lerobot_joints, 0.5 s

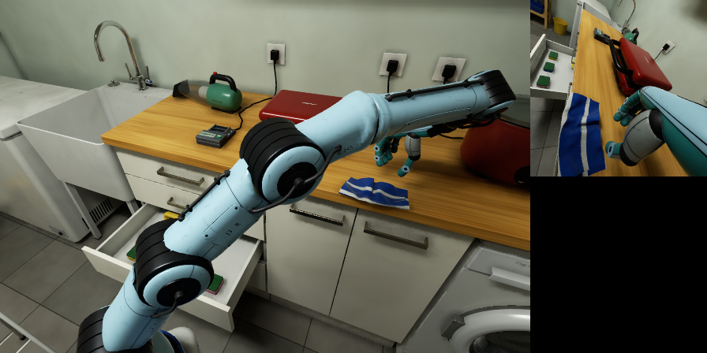R joints 90 39 4 49 36 96 -100, 368 -739 555, -1 0 -100, 98 21 -1, 42, tips 18 27 148, 25 86 149, 5 86 149, -15 87 145, -33 89 130. Camera -63 -197 1000, 73 -29 -62, -38 -92 -2
{"j1.pos": 89.8, "j2.pos": 38.6, "j3.pos": 3.9, "j4.pos": 49.1, "j5.pos": 35.9, "j6.pos": 95.7, "j7.pos": -100.4, "grip.pos": 36, "thumb_x.pos": 18.1, "thumb_y.pos": 26.6, "thumb_z.pos": 147.6, "index_x.pos": 25.0, "index_y.pos": 86.2, "index_z.pos": 149.1, "middle_x.pos": 4.9, "middle_y.pos": 85.9, "middle_z.pos": 149.1, "ring_x.pos": -15.0, "ring_y.pos": 87.0, "ring_z.pos": 144.9, "little_x.pos": -32.7, "little_y.pos": 89.1, "little_z.pos": 129.9}

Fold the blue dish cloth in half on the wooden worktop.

{"j1.pos": 89.8, "j2.pos": 43.7, "j3.pos": 2.8, "j4.pos": 43.8, "j5.pos": 31.2, "j6.pos": 109.5, "j7.pos": -119.0, "grip.pos": 38, "thumb_x.pos": 18.0, "thumb_y.pos": 24.8, "thumb_z.pos": 147.7, "index_x.pos": 25.0, "index_y.pos": 86.5, "index_z.pos": 149.8, "middle_x.pos": 4.8, "middle_y.pos": 86.0, "middle_z.pos": 148.8, "ring_x.pos": -15.0, "ring_y.pos": 86.6, "ring_z.pos": 144.9, "little_x.pos": -32.7, "little_y.pos": 88.8, "little_z.pos": 129.9}
